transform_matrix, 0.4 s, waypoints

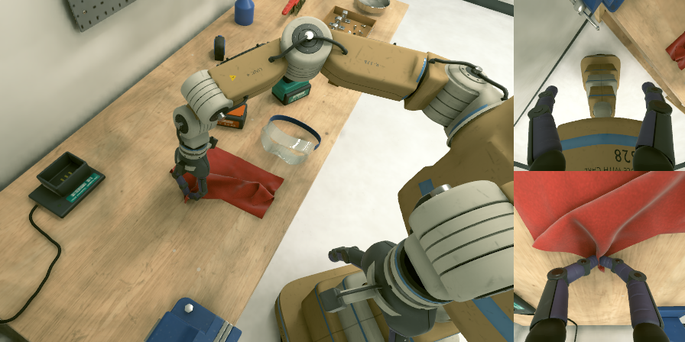R 533 -375 14, 16 14 -98, -64 77 0, 0, tips 0 -8 143, 0 6 143. L 347 4 277, 0 0 -100, 0 -100 0, 126, tips 0 75 146, 0 -74 147. Camera 536 38 709, -22 -52 -82, -96 27 9
right matrix: -0.752 -0.640 0.158 0.533 -0.625 0.769 0.136 -0.375 -0.209 0.003 -0.978 0.014; gripper: 0.000; thumb: 0.000 -0.008 0.143; index: 0.000 0.006 0.143
left matrix: 1.000 -0.001 -0.002 0.347 -0.001 -1.000 0.002 0.004 -0.002 -0.002 -1.000 0.277; gripper: 0.126; thumb: 0.000 0.075 0.146; index: 0.000 -0.074 0.147

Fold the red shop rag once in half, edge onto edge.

right matrix: -0.756 -0.636 0.156 0.533 -0.623 0.772 0.127 -0.375 -0.201 -0.001 -0.980 0.015; thumb: 0.000 0.012 0.132; index: 0.000 -0.023 0.125
left matrix: 1.000 0.000 0.000 0.347 0.000 -1.000 0.000 0.004 0.000 0.000 -1.000 0.277
